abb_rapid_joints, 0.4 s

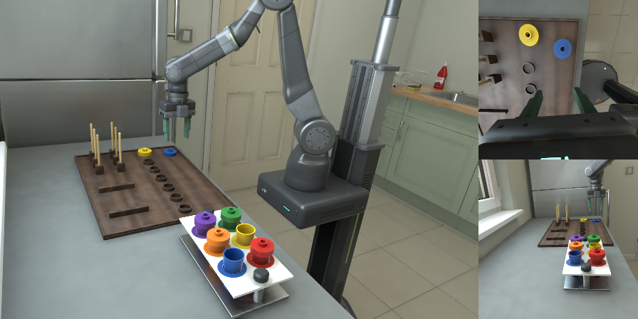R joints 29 31 94 0 56 54, 418 -274 112, 0 0 -100, -99 -11 0, 62. Torso joints 455. Base. Camera 836 800 523, -49 -78 -39, -86 50 9
MoveAbsJ [29.1,30.7,93.7,0.2,55.6,54.4], vmax, fine, tool0;
g_MoveTo 62.2;
Set_torso [455.0];
Set_base [0.0,0.0,0.0];

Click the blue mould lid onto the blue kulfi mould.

MoveAbsJ [37.6,37.9,86.9,0.0,55.1,52.8], vmax, fine, tool0;
Set_base [0.1,-0.1,0.0];
